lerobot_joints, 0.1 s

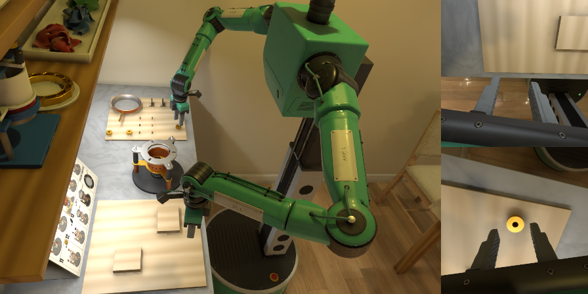R joints 56 57 -102 106 58 -59 -142, 435 -312 58, 0 0 -100, -38 93 0, 44. L joints 29 71 -51 115 66 -80 30, 445 408 201, 0 0 -100, -17 -99 0, 42. Torso joints 902. Base. Camera 562 965 1015, -21 -73 -65, -98 15 14
{"right_j1.pos": 56.4, "right_j2.pos": 56.9, "right_j3.pos": -101.8, "right_j4.pos": 105.8, "right_j5.pos": 57.6, "right_j6.pos": -58.8, "right_j7.pos": -142.1, "right_grip.pos": 40, "left_j1.pos": 29.3, "left_j2.pos": 71.4, "left_j3.pos": -50.5, "left_j4.pos": 115.4, "left_j5.pos": 66.3, "left_j6.pos": -80.0, "left_j7.pos": 30.1, "left_grip.pos": 38, "t1.pos": 901.6, "forward.pos": 0.0, "left.pos": 0.0, "turn_left.pos": 0.0}

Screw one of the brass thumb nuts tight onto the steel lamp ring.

{"right_j1.pos": 55.7, "right_j2.pos": 56.3, "right_j3.pos": -101.9, "right_j4.pos": 104.7, "right_j5.pos": 57.1, "right_j6.pos": -58.1, "right_j7.pos": -142.1, "right_grip.pos": 40, "left_j1.pos": 29.3, "left_j2.pos": 71.4, "left_j3.pos": -50.5, "left_j4.pos": 115.4, "left_j5.pos": 66.3, "left_j6.pos": -80.0, "left_j7.pos": 30.1, "left_grip.pos": 38, "t1.pos": 901.5, "forward.pos": 0.0, "left.pos": 0.0, "turn_left.pos": 0.0}
